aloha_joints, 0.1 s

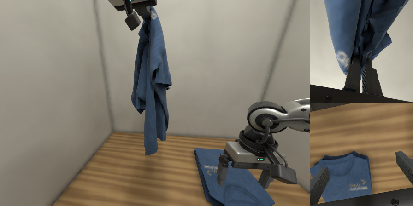R joints -37 130 39 121 -65 70 -128, 367 -236 308, 0 0 -100, 0 100 0, 110. L joints 142 25 -92 81 -111 59 -123, 544 55 788, 97 -22 -9, 22 98 0, 6. Torso joints 483. Base. Head 3 18. Camera 133 5 621, 95 5 -31, 5 -100 0
[2.473, 0.431, -1.609, 1.411, -1.945, 1.036, -2.139, 0.05, -0.646, 2.276, 0.673, 2.115, -1.137, 1.216, -2.231, 1.00, 0.483, 0.000, 0.000, 0.000, 0.054, 0.315]

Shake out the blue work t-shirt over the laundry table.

[2.470, 0.428, -1.603, 1.407, -1.915, 1.055, -2.140, 0.04, -0.646, 2.276, 0.673, 2.116, -1.137, 1.216, -2.230, 1.00, 0.483, 0.000, 0.000, 0.000, 0.053, 0.316]
